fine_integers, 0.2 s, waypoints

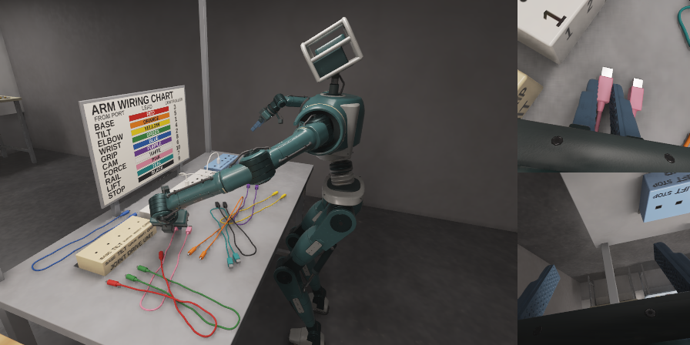R 462 -345 206, 64 0 -77, 0 100 0, 110. L 484 483 30, 23 -62 -75, -95 -32 -3, 15. Base. Camera -38 1204 598, 27 -88 -39, -95 -31 3
46167,-34507,20635,11,24429,28,11000,48369,48326,3022,21229,-15422,8234,1488,0,0,0

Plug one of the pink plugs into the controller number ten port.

46149,-34514,20649,11,24426,26,11000,47953,46981,5650,20980,-16658,8673,37,0,1,1
